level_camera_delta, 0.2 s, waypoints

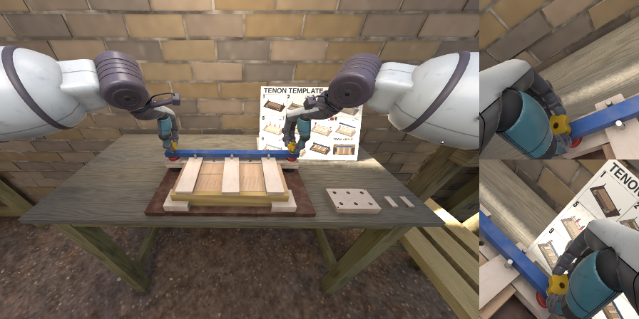R 187 293 473, -1 100 -1, -29 0 96, 25, tips 22 35 153, 30 82 154, 5 79 154. L -239 292 476, -1 100 0, 14 0 -99, 26, tips 21 -37 153, 30 -82 153, 6 -84 154. Camera 419, 0 60 80, 100 0 0

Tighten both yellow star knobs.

R499501502500540499486t502519495i499487496m501495498 L499502500500540498486t503482494i500509498m500506497
